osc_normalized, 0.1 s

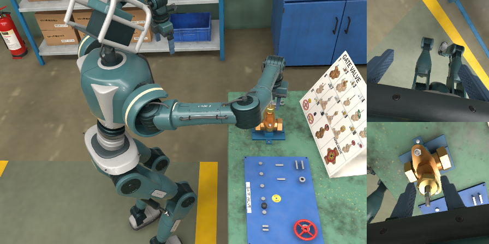R 520 -290 143, 0 0 -100, 67 -74 0, 43. L 314 161 286, 0 0 -100, 0 -100 0, 110. Base. Camera -250 -1054 1196, 31 62 -72, 84 -53 -9

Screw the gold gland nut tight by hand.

[0.000, 0.000, 0.000, 0.000, -0.001, 0.322, 0.22, 0.000, 0.000, 0.000, 0.000, 0.000, 0.000, -1.00, 0.000, 0.000, 0.000]
